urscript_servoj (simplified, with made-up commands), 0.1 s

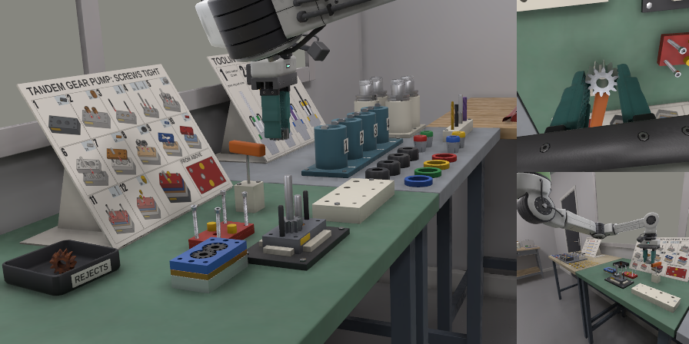R joints 7 74 78 80 -71 -98 -67, 685 -412 995, 1 0 -100, 30 95 0, 33. Torso joints 482. Base. Camera 612 724 1169, 10 -97 -21, -99 -8 -6
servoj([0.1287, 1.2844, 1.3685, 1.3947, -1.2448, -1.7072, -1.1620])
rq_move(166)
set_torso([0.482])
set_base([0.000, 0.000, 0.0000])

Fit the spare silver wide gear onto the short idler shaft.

servoj([0.0364, 1.2783, 1.4074, 1.5234, -1.2617, -1.7159, -0.8554])
rq_move(255)
